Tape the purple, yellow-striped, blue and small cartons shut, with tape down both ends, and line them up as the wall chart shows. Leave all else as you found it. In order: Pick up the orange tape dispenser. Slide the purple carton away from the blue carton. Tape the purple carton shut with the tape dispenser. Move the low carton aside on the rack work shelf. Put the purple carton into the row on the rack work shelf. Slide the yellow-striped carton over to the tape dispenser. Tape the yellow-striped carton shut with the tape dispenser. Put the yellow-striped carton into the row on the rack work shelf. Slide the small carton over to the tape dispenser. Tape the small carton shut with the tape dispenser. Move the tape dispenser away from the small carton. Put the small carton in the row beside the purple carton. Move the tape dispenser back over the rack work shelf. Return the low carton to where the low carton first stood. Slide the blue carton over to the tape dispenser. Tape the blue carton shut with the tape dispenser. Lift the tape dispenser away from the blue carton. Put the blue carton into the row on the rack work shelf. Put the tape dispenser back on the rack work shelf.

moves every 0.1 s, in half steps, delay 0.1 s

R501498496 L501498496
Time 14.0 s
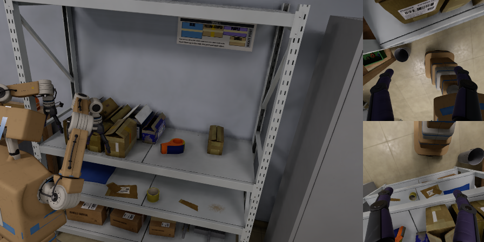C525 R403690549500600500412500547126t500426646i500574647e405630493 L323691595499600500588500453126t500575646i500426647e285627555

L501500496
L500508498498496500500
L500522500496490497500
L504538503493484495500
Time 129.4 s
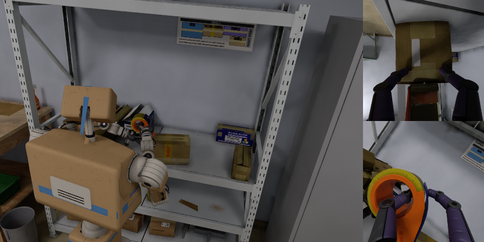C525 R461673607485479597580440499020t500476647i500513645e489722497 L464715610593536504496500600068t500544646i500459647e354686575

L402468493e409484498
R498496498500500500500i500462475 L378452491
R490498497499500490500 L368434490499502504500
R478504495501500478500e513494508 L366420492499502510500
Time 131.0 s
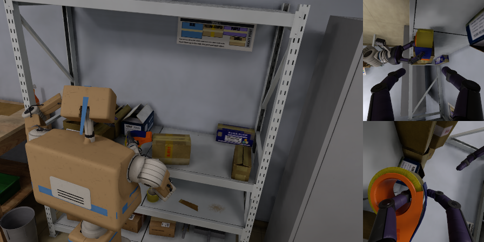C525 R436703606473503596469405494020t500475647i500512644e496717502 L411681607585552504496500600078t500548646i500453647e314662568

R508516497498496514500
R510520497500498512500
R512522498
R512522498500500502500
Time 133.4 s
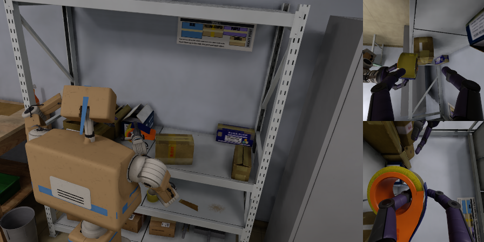C525 R445678589474495596506400496020t500476646i500512645e500720496 L411681607585552503496500600078t500548646i500453647e314662568

R503498496i500465479 L505496497
R505498495 L505496495
hold
L503496496
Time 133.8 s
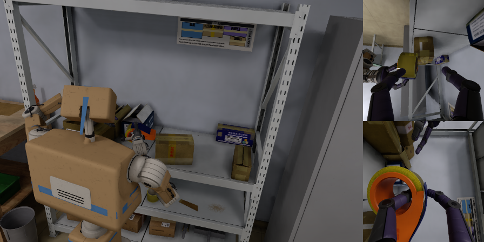C525 R446678589474495596506400496020t500476646i500512645e501721496 L412681607585552503496500600078t500548646i500453647e315662568

hold
hold
R503458496
R503424496
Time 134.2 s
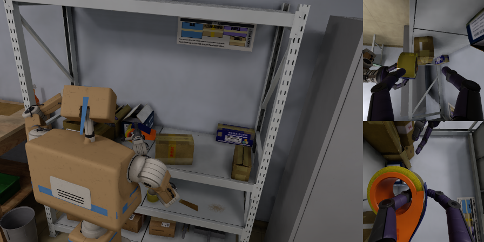C525 R446675589474495596506400496020t500476646i500512645e500720497 L412681607585552503496500600078t500548646i500453647e315662569

R501438496
hold
hold
hold
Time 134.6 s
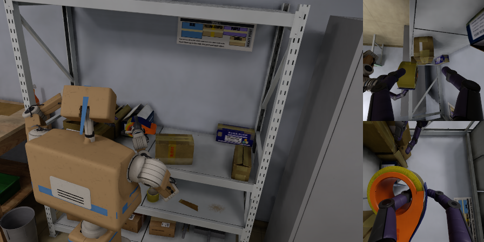C525 R446668589474495596506400496020t500476646i500512645e500717501 L412681607585552503496500600078t500548646i500453647e315662569

R501496496t500530486i500465480 B500501498
B498501491
B497501481
B495502470
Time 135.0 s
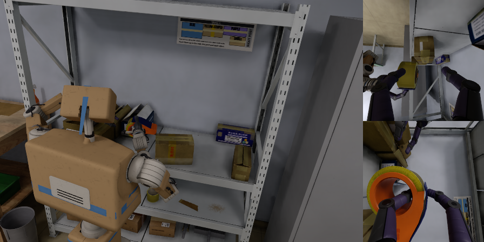C525 R448668588475495597506400496020t500476646i500513645e500717500 L414681607585552502498500600078t500548646i500453647e316662569

B494503459
B492504450
B491504442
B490505435
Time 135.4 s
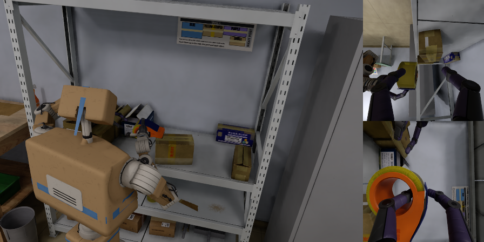C525 R462668579490495599505400495020t500476646i500513645e500717484 L431681603585552489513500599078t500548646i500453647e329662582

B489505429
B489506424
B488506422
B488506421
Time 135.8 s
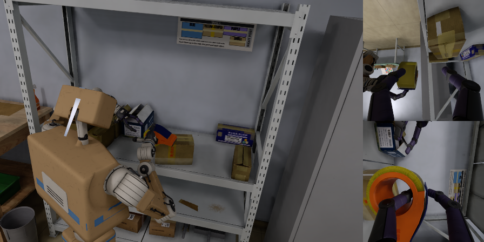C525 R477668566509495599504400494020t500477646i500513645e497717468 L451681595581552473532500595078t500548646i500453647e344662592

B487506418
B488506420
B488506422
B489505428
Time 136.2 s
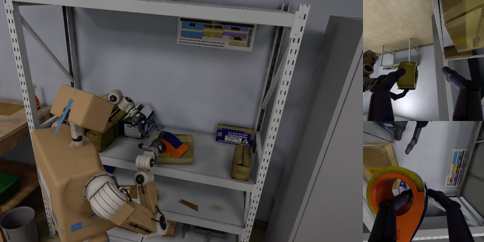C525 R492668545533495594502400493020t500477646i500513645e488717445 L475681579572552454554500584078t500548646i500453647e370662602

B490505433
B491505439
B492504447
B493503455
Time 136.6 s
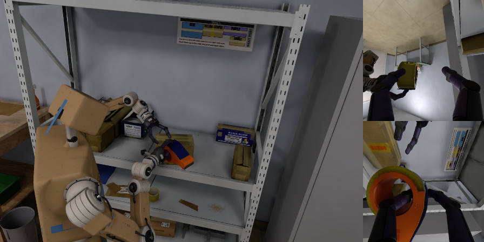C525 R501668526551495586501400493020t500477646i500513645e477717428 L490681563562552441569500573078t500548646i500453647e392662606

B494502465
B496502476
B498501486
hold
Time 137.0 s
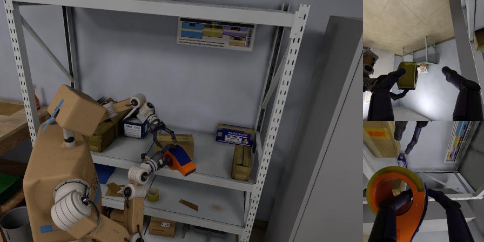C525 R503668516559495581501400493020t500477646i500513645e469717419 L496681554556552436576500566078t500548646i500453647e406662606

hold
hold
hold
L487508539501480506500t500510500i500489500
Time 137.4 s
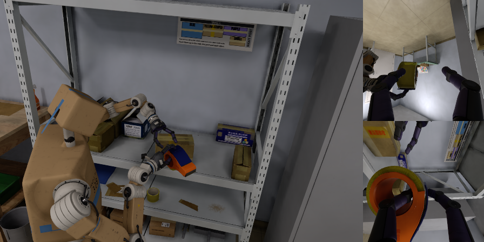C525 R503668516559495581501400493020t500477646i500513645e469717419 L496681554556552436576500565078t500548646i500453647e406662606

L477518580505458511500t500522500i500477500
Rt500530485i500465480 L472518599506450513500t500530496i500468495
L474514601506450513500t500530491i500467489
L476512602505450511500t500521491i500478490
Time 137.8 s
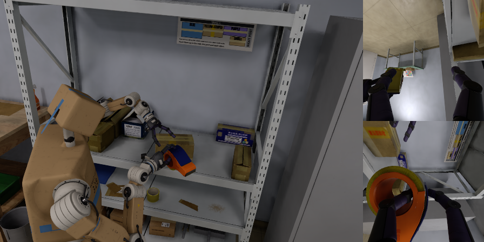C525 R503668516559495581500400493020t500477646i500513646e469717419 L492685571567559455554503584126t500574644i500427645e396662608

L477512598505452511500
L477514596507454511500
L480510586507456511500t500502499
L483508576505462509500
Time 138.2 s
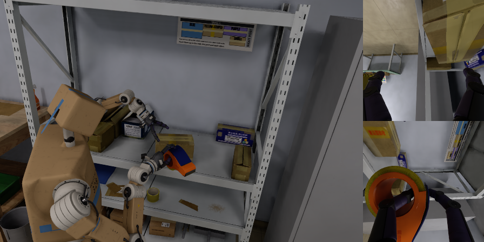C525 R503668516559495581501400493020t500478646i500514646e469717419 L487689593574565482521503598126t500590637i500411637e387661610

L487508565505468507500
L489506551505474507500
L491502539503478505500
L493500523504486503500
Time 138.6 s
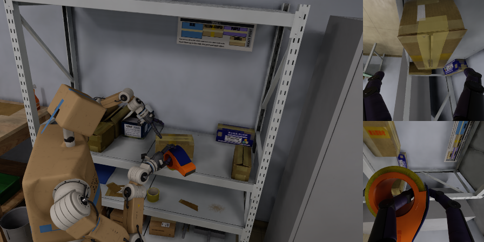C525 R503668516559495581501400493020t500478645i500514646e469717419 L485691607572569500499501600126t500591636i500411637e385660610

L494500513502492502500
L497498506
hold
hold
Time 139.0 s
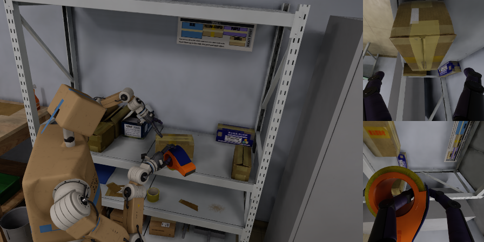C525 R503668516559495581501400493020t500478645i500514646e469717419 L484691611571570504494500600126t500591636i500411637e385660610

hold
hold
hold
L499496496
L501496496
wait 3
L538522499500498500500
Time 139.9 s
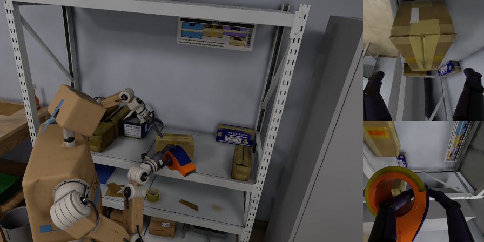C525 R503668516559495581501400493020t500478645i500514646e469717419 L485691611571570504494500600126t500591636i500411637e386660610

L576546502
L574558502
L546556500e533520492
L522552499e515516496
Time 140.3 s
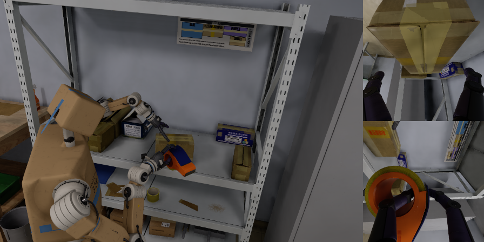C525 R504668516559495581501400493020t500478645i500514646e469717419 L496700611570571504493501600126t500591636i500411637e396663608

L510548499
L504530499
hold
hold
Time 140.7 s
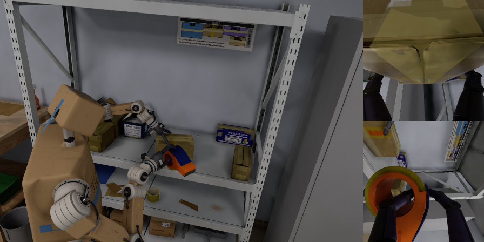C525 R503668516559495581501400493020t500478645i500514646e469717419 L500710612571570505493500600126t500591636i500411637e397666608

hold
Lt500491505i500506504
hold
Lt500493505i500506504
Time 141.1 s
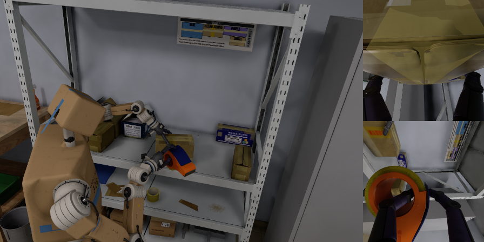C525 R503668516559495581501400493020t500478645i500514646e469717419 L500710612571570505493500600126t500586639i500413639e397666608

Lt500497502i500505503
Lt500497502i500505503
Lt500501499i500505503
Li500504503
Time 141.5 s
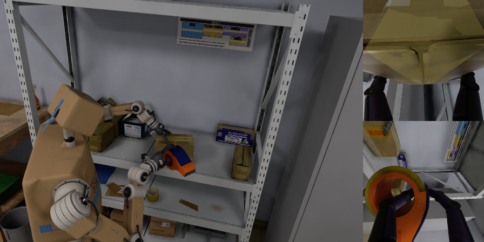C525 R503668516559495581501400493020t500478645i500514646e469717419 L500710612571570505493500600126t500581642i500419643e397666608

Lt500500499i500499500
Lt500489505i500516506
Lt500477508i500535508
Lt500469509i500548507
hold
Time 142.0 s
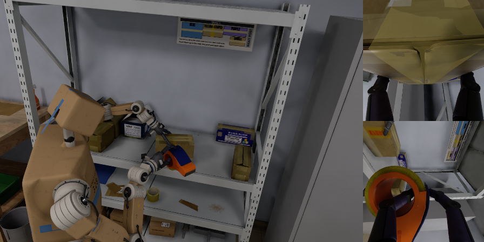C525 R503668516559495581501400493020t500478645i500514646e469717419 L500710612571570505493500600126t500577644i500426645e397666608

Lt500466508i500548506
hold
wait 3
L446502497500498500500
L391502497t500469507i500551506
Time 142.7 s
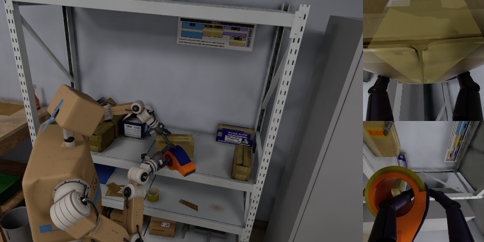C525 R503668516559495581501400493020t500478645i500514646e469717419 L500710612571570506493499600126t500574645i500426645e397666608

L361500499498498500500
L363500499498498500500
L365502500498496502500
L367502498498496502500
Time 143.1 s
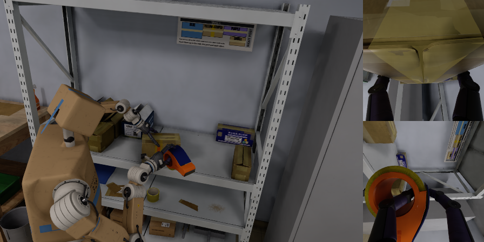C525 R503668516559495581500400493020t500478645i500514646e469717419 L475709612571570508490499599126t500574645i500426645e371662609

Rt500528486i500463478 L363504497e367448452
L365504498498498502500e377448437
L363504499498496500500e386452422
L369504498e397462415
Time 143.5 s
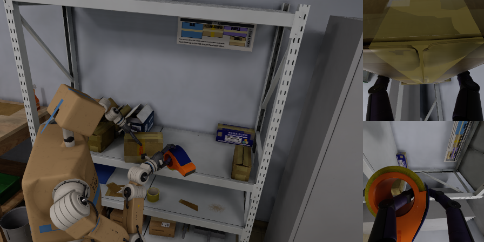C525 R503668516559495581500400493020t500478645i500514646e469717419 L447709612571570510487499599126t500574645i500426645e344651599

L416504497
L466504497498500502500
Lt500470506i500552505
hold
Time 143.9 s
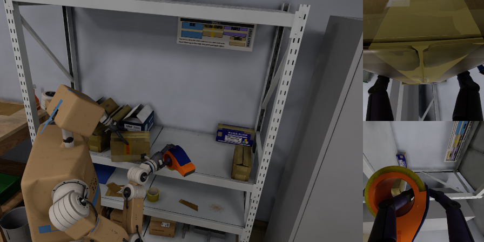C525 R503668515559495581500400493020t500478645i500514646e469717419 L430709612571570511486499599126t500574645i500426645e330645587

B500500499
B504502494
B512504485
L504504499 B520507475
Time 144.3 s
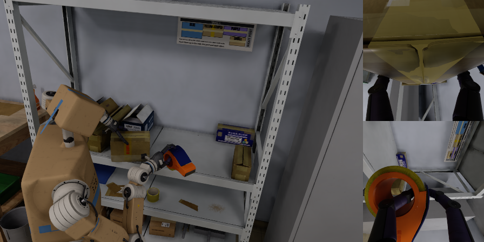C525 R503668515559494580500400493020t500478645i500514646e469717419 L430709612570570510486499599126t500574645i500426645e331645588

L508504497498500500500 B528510465
B535512457
B541514449
B545515443
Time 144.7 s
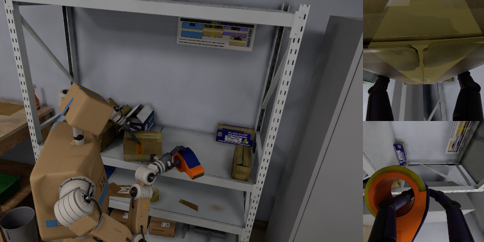C525 R517668512567495574500400493020t500478645i500514646e474717420 L454709616571570504496499600126t500574645i500427646e353645601

B549516439
Lt500471506i500553505 B551516437
B551516438
B550516439
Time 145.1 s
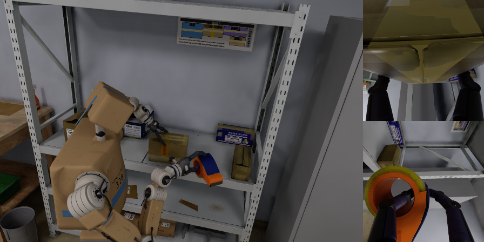C525 R544668500580495559498400493020t500478645i500514646e484717418 L503710615570570489516500599126t500574645i500427646e406645622

B545515445
B541513450
B535511456
B528510465
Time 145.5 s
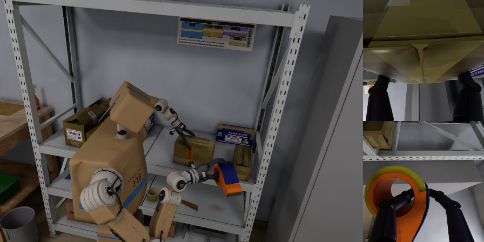C525 R562668489588495547497400494020t500478645i500514646e489717417 L537710608568570479530499596126t500574645i500427646e436645628

B520507475
B511504486
hold
hold
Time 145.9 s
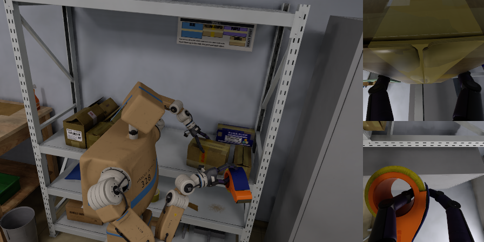C525 R571668482591495540497400494020t500478645i500514646e492717415 L555710602566570474537499593126t500574645i500427646e455645630

hold
hold
hold
hold
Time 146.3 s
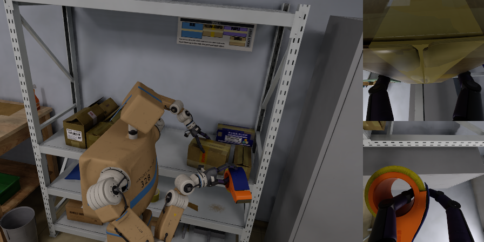C525 R570668482591495540497400494020t500478645i500514646e492717416 L555709602566570474537499593126t500575645i500428646e456645630

hold
L471502552500498502500
L447506604499496504500
L452508627500494502500
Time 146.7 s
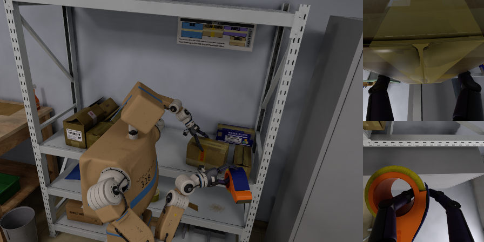C525 R571668481591495540497400494020t500478645i500514646e492717416 L552709610566571475536499593126t500574645i500427646e454644630

L475508626498492502500
L489508624498488502500
L492508620500488500500
L469508621500488500500
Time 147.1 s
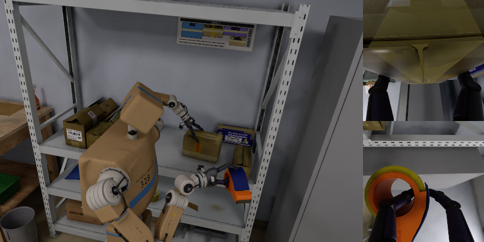C525 R570668481591495540497400494020t500478645i500514646e492717416 L547709635567570478531500595126t500574645i500427646e450643628

L446508616498488500500
L434508616498486502500
L438508613500488502500
L469508611500492500500
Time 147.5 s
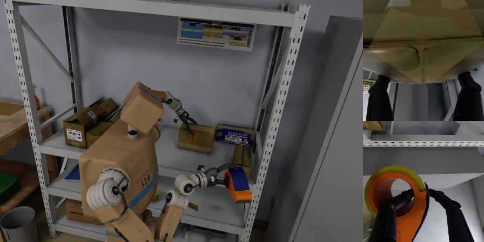C525 R570668482591495540497400494020t500478645i500514646e492717416 L537709659569570483524500597126t500574645i500427646e451643628

L505506612498494500500t500471507i500554505
L545504601
L571502582
L559502557500496500500
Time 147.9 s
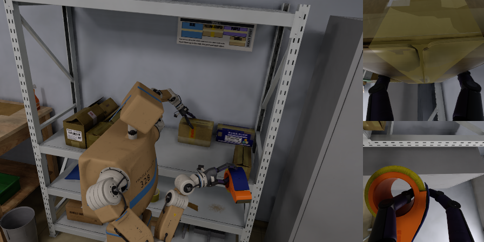C525 R570668482591495540497400494020t500478645i500514646e492717416 L541709681570570484522500598126t500575645i500427646e467647633

L526504532
L504502515500498500500t500467507i500549505
hold
hold
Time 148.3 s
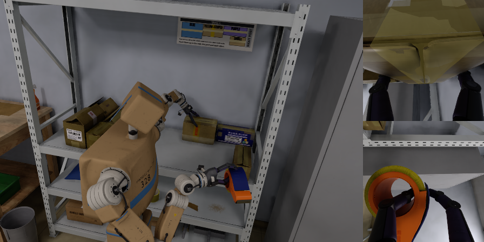C525 R570668482591495540497400494020t500478645i500514646e492717416 L546709688569571485521500598126t500575645i500428646e484655634

hold
Lt500475506i500540506
Lt500491503i500515505
Lt500501500i500500501
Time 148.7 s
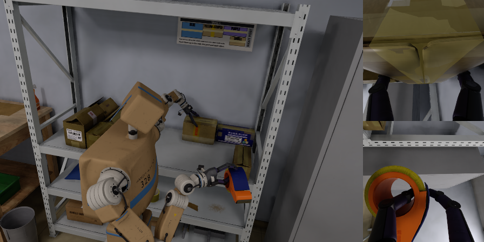C525 R570668482591495540497400494020t500478645i500514646e492717416 L546709688569571486520500598126t500574645i500426645e485655634

L501502496t500503499i500498500
Lt500505498i500498499
Lt500508496i500495497
Lt500507496i500496497
Lt500504498i500496498
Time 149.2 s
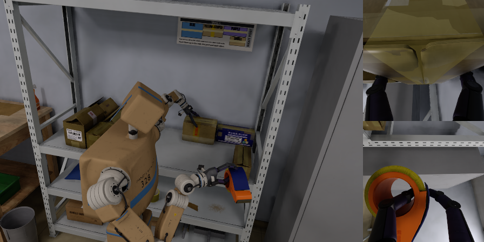C525 R570668482591495540497400494020t500478645i500514646e492717416 L547710688569571485520501598126t500581642i500419643e485655634

Lt500500501i500498499
Lt500498501i500501500
L497494495502500498500t500498501i500502501
L497484495517500496500
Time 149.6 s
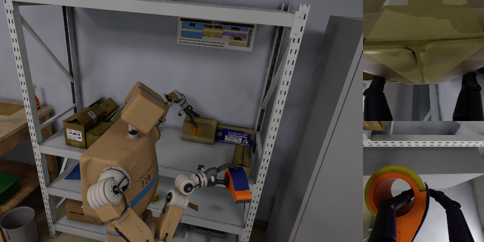C525 R570668482591495540497400494020t500478645i500514646e492717415 L547710688569570485520501598126t500584641i500416641e485655634

L495472491533500492500
L494466487546500490500
L494470485550500491500
L504480484550500491500
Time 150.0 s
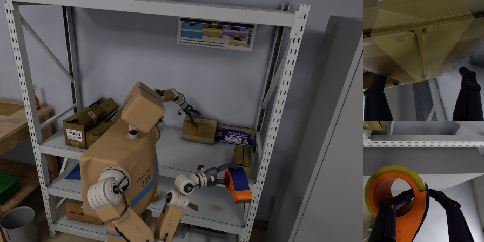C525 R570668482591495540497400494020t500478645i500514646e492717415 L547706687573569500520479596126t500583641i500418642e469646633

L518490484552502489500
L523500495542500490500
L518506519527500492500
L511508536515500496500
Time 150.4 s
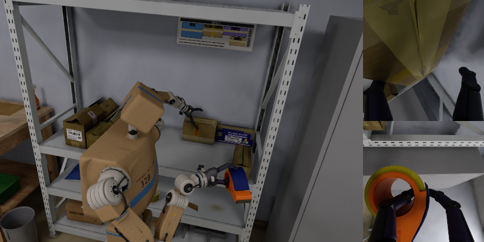C525 R570668482591495540497400494020t500478645i500514646e492717415 L550704686577559523518445582126t500583641i500417642e457645631

L507504535
L505498525
L500496512
L495484493i500502501
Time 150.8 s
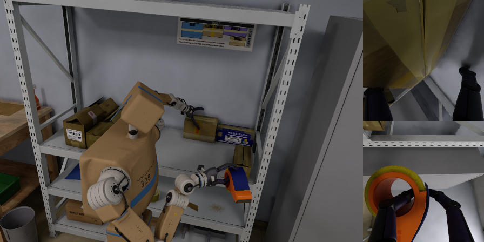C525 R570668482591495540497400494020t500478645i500514646e492717415 L552706693578557526517440578126t500582642i500416641e461648632

L488458468496498499500
Rt500528487i500463477 L486428456494500501500
L490406466490500503500
L497416481490502503500
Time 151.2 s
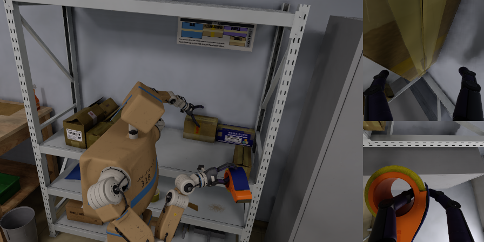C525 R570668482591495540497400494020t500478645i500514646e492717415 L551698688578557526516442580126t500583641i500418642e457643630

L499452494
hold
hold
hold
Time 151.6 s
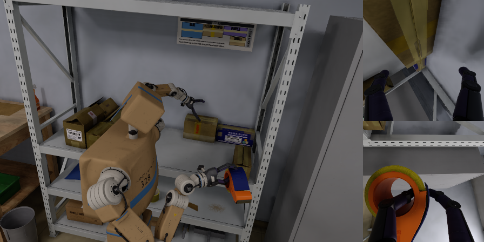C525 R570668482591495540497400494020t500478645i500514646e492717415 L551687686577559523518446582126t500583641i500418642e457637628

L492488455482488496500t500490505i500510505
L490482414467476493500t500488505i500512505
L488478397463472493500i500511504
L488480395461472493500t500499501i500505502
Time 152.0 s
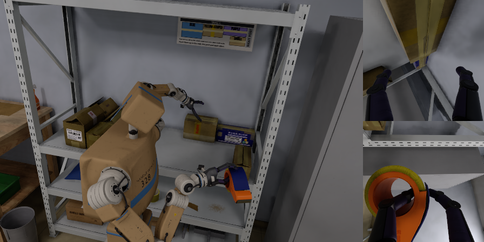C525 R570668482591495540497400494020t500478645i500514646e492717415 L550686678577560522509455589126t500575645i500425645e452636626

L488482395459472490500t500491503i500517505
L490482396459472490500t500502500i500501500
L490480396459472492500t500499499i500499499e473504488
L489482402461474493500t500495501i500507501e482518498
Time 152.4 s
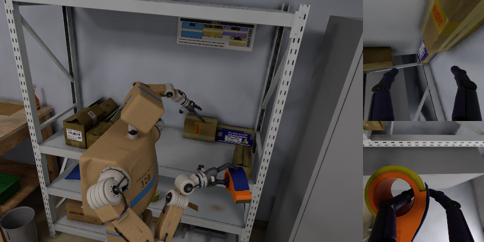C525 R570668482591495540497400494020t500478645i500514646e492717415 L548682653576561521484486598117t500570647i500436649e441635621

L492488438475486494500t500482504i500526503e492518503
L497494477490496499500t500501499i500497499e501508504
hold
L498496498
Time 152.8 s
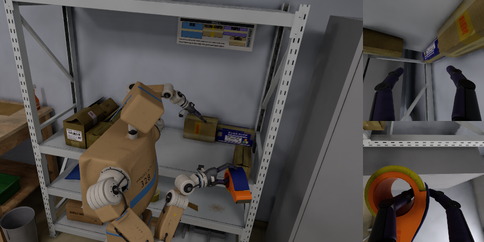C525 R570668482591495540497400494020t500478645i500514646e492717415 L547680643576562520474501597094t500559650i500448651e440637621

hold
B500499504
B500497513
B499494523
